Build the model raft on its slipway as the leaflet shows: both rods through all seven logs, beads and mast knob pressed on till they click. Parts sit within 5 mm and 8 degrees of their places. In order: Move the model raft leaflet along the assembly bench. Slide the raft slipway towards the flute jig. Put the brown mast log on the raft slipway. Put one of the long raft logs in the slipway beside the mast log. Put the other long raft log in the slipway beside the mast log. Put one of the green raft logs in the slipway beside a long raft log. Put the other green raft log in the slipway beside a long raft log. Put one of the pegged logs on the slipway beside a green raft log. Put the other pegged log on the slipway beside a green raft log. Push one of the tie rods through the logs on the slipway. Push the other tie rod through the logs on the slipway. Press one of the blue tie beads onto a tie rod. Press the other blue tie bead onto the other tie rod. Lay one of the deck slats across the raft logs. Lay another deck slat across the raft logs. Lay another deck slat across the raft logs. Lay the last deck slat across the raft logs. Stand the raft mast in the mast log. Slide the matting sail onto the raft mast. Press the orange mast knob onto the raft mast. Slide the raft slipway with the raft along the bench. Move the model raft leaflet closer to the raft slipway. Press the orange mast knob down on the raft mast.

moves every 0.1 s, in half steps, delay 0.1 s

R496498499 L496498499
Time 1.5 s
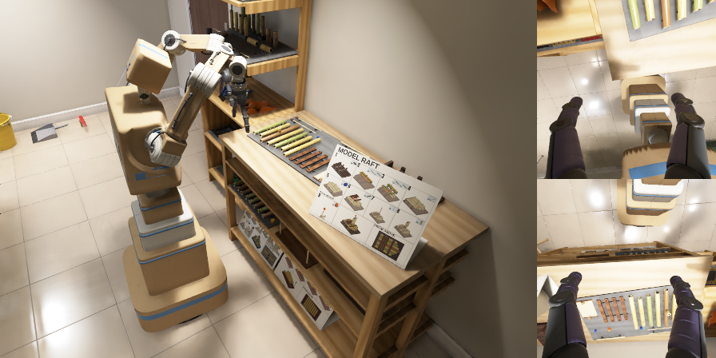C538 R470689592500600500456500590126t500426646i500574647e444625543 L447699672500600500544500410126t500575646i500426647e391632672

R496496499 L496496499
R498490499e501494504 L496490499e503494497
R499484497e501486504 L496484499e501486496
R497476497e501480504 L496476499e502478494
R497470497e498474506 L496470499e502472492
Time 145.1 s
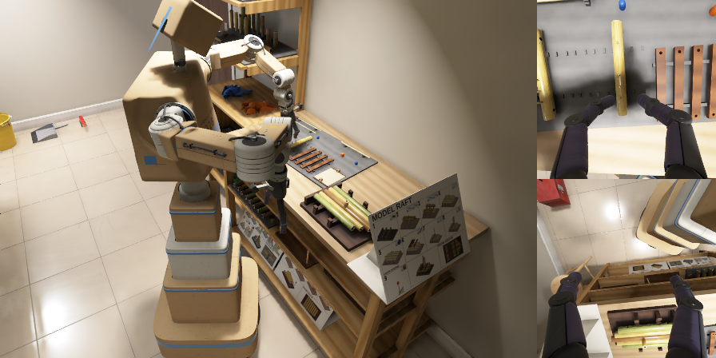C538 R505707468496600496463503593126t500426646i500574647e490623424 L528732643521596516560500420031t500524646i500476646e479634659

hold
hold
hold
L496520499t500497500i500504500
L494544501t500493498i500510497
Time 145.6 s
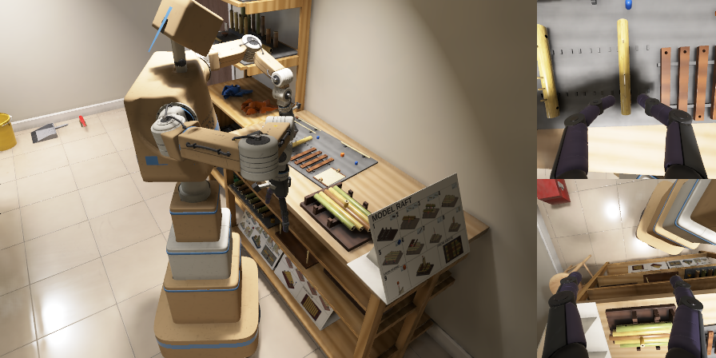C538 R506707469496600496462503592126t500426646i500574647e493623425 L527733643521596516561500421031t500524646i500476646e477634660

L494554501t500498500i500503500
L494554501t500491497i500513496
L494544501t500502501i500497502
L496534499
L497528498
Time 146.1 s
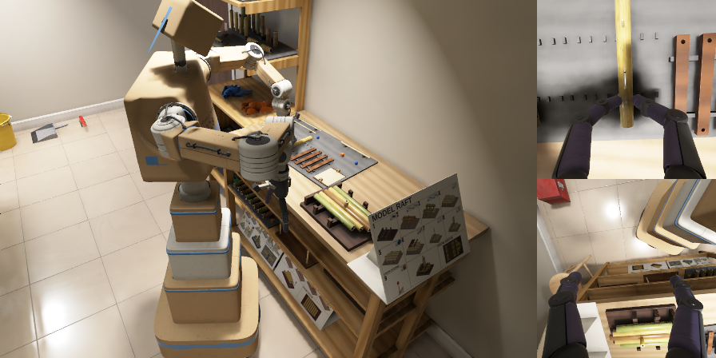C538 R506707469496600496462503592126t500426646i500574647e492623425 L526747644520597516561500421016t500517645i500484645e479642657

L497524498
L498514499
hold
hold
Lt500495500
hold
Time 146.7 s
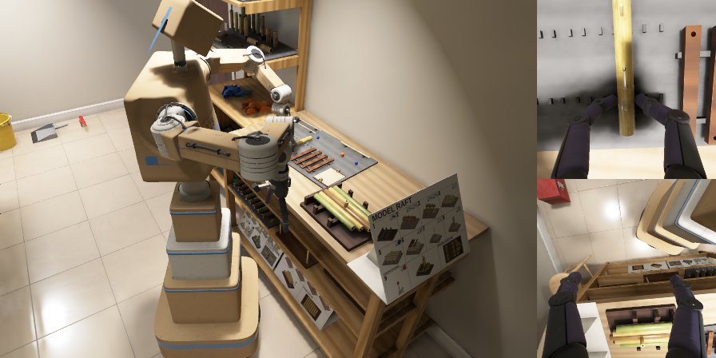C538 R506707469496600496462503592126t500426646i500574647e492623425 L526751644521596516561500421024t500521646i500479647e479645656

Lt500495500
Lt500496498i500510497
Lt500485493i500528488
Lt500474486i500541476
Lt500471483i500543473
Lt500470484
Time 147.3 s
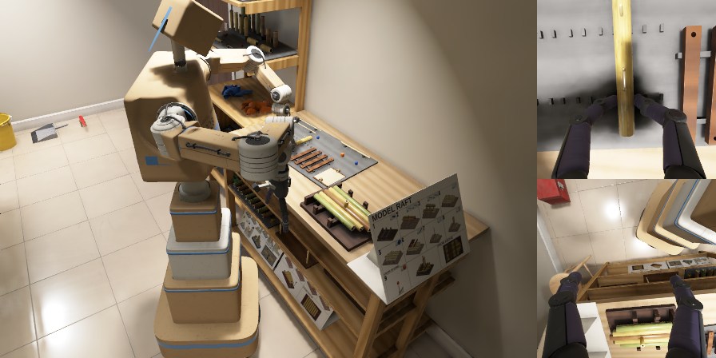C538 R506707469496600496462503592126t500426646i500574647e492623425 L526751644521596516561500421018t500516645i500482646e479645656

Lt500471484i500542474
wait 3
L498494499
L498486499
L498474499
L498458499
